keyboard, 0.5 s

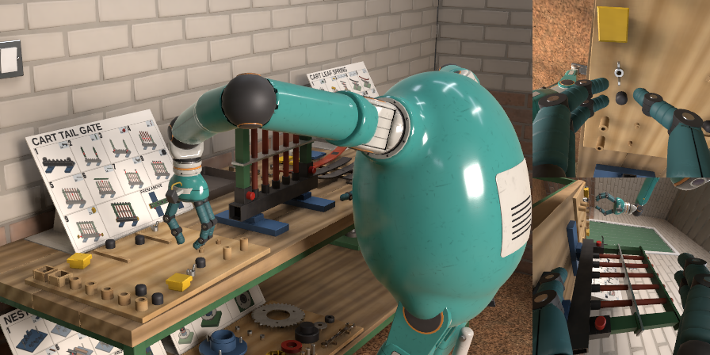R 232 561 1999, -75 -21 -62, 28 -96 -2, 126, tips 0 -75 146, 12 74 147, -12 74 147. L -166 580 1544, 0 100 0, -91 0 42, 28, tips 0 23 146, 12 -22 146, -12 -22 146. Base. Camera 1523, 0 28 96, 100 1 0

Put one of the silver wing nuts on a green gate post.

L> f27 s4 q4
